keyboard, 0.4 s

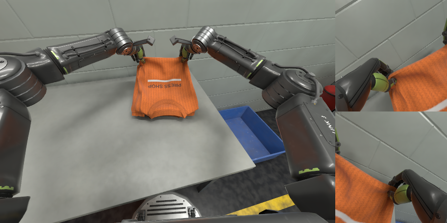R 77 293 629, -16 93 33, -5 -34 94, 1, tips 13 42 122, 23 57 126, 3 59 126, -13 52 122, -28 52 109. L -129 293 619, 12 93 35, 5 34 -94, 0, tips 20 -43 123, 21 -59 127, 4 -51 125, -13 -48 121, -27 -50 109. Base. Head -3 48. Camera 1283, 0 75 67, 100 0 0

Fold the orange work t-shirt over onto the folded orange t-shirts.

R> f33 w35 i3 x1 L> a1 f34 w36 i3
